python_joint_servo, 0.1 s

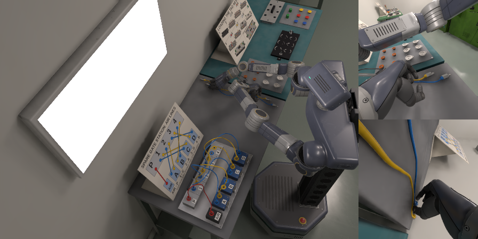R joints 87 58 -87 81 104 -35 -119, 569 -433 12, 77 -29 -57, 36 93 2, 8, tips 14 30 124, 15 64 125, 7 43 75, -10 40 66, -22 39 59. L joints -45 87 -123 22 -13 70 130, 271 -331 37, -44 16 -88, 33 94 0, 9, tips 17 -30 107, 18 -64 108, 6 -43 74, -10 -40 66, -21 -39 60. Torso joints 545. Base. Camera 416 885 1633, 16 -53 -83, -98 -14 -11
right.servo_j([1.512, 1.016, -1.527, 1.407, 1.810, -0.617, -2.082])
right.gripper.move(0.008)
right.move_thumb(0.014, 0.030, 0.124)
right.move_index(0.015, 0.064, 0.125)
right.move_middle(0.007, 0.043, 0.075)
right.move_ring(-0.010, 0.040, 0.066)
right.move_little(-0.022, 0.039, 0.059)
left.servo_j([-0.790, 1.518, -2.146, 0.390, -0.226, 1.224, 2.269])
left.gripper.move(0.009)
left.move_thumb(0.017, -0.030, 0.107)
left.move_index(0.018, -0.064, 0.108)
left.move_middle(0.006, -0.043, 0.074)
left.move_ring(-0.010, -0.040, 0.066)
left.move_little(-0.021, -0.039, 0.060)
torso.move(0.545)
base.move(0.000, 0.000, 0.000)

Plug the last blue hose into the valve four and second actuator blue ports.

right.servo_j([1.509, 1.015, -1.525, 1.401, 1.813, -0.619, -2.086])
right.gripper.move(0.002)
right.move_thumb(0.015, 0.035, 0.124)
right.move_index(0.015, 0.060, 0.125)
right.move_middle(0.007, 0.044, 0.075)
right.move_little(-0.021, 0.039, 0.059)
left.servo_j([-0.792, 1.517, -2.145, 0.386, -0.226, 1.226, 2.269])
left.gripper.move(0.008)
left.move_index(0.017, -0.063, 0.108)
